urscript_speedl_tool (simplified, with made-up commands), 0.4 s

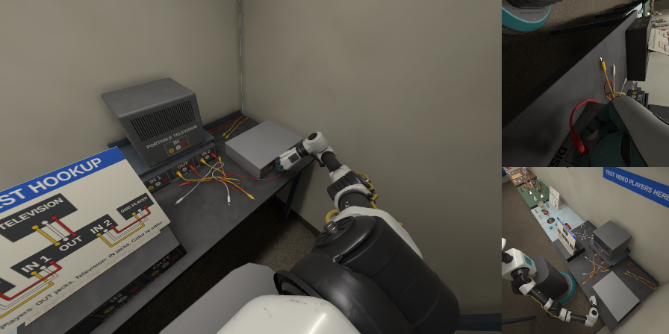R 152 619 596, -39 76 53, -69 14 -71, 7, tips 15 32 124, 16 64 125, 7 43 66, -10 43 58, -22 42 53. Base. Head -38 45. Camera 670, 1 73 69, 100 -1 0

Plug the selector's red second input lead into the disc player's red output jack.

speedl(in_tool([0.002, 0.001, 0.003, 0.06, -0.04, 0.00]), a=5)
rq_move(231)
set_thumb([0.000, -0.003, 0.001])
set_index([-0.002, 0.000, 0.001])
set_middle([-0.002, 0.003, 0.015])
set_ring([0.000, -0.006, 0.013])
set_little([0.002, -0.004, 0.007])
set_base([0.000, 0.000, 0.000])
set_head([0.00, 0.00])
